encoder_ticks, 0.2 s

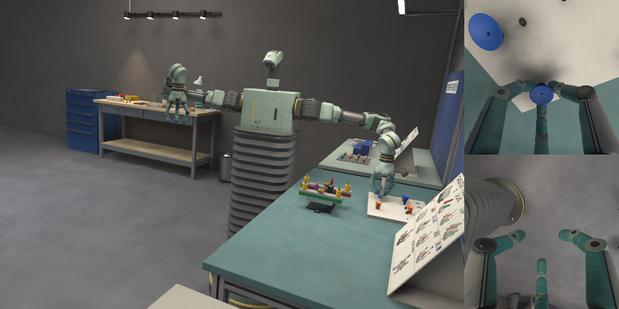R joints 118 87 -89 128 -128 145 -104, 283 -420 270, 0 0 -100, 1 -100 0, 63, tips 0 -39 147, 34 20 147, -34 20 147. L joints 103 116 -115 112 -130 97 -30, 181 597 42, -1 1 -100, 100 3 -1, 26, tips 0 21 146, 18 -10 146, -18 -11 145. Torso joints 399. Base. Camera 1818 453 513, -92 -33 -23, -36 93 7
3386,3043,1040,3509,591,3700,868,63,0,-39,147,34,20,147,-34,20,147,3221,3370,745,3325,568,3150,1709,26,0,21,146,18,-10,146,-18,-11,145,399,0,0,2048

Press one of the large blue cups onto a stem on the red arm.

3386,3043,1039,3509,591,3700,868,62,0,-40,147,34,20,147,-34,19,147,3180,3366,851,3349,575,3230,1687,8,0,-1,136,-8,4,129,7,4,130,399,0,0,2048
